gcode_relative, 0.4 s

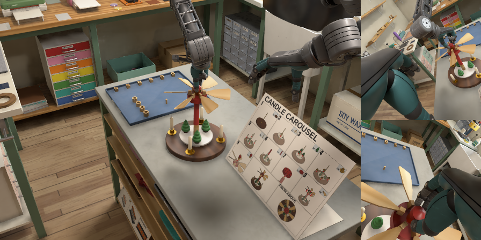R 411 -45 269, 0 0 -100, -57 -82 0, 24, tips 15 27 124, 24 66 125, 6 66 125, -10 40 66. L 400 344 461, 7 -16 -98, -40 90 -18, 96, tips 15 12 123, 21 -106 124, 4 -106 125, -13 -107 122. Base. Camera 1013 968 956, -38 -72 -58, -88 47 -1

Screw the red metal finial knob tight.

T1 G91 G1 X0.3 Y-0.1 Z-0.6 A0.1 B0.0 C-8.6 S4.9
T1 M100 (thumb) 3.6 28.8 -11.6
T1 M100 (index) -2.2 -14.4 -5.1
T1 M100 (middle) -1.0 -14.9 -6.5
T1 M100 (ring) 0.0 0.1 -4.2
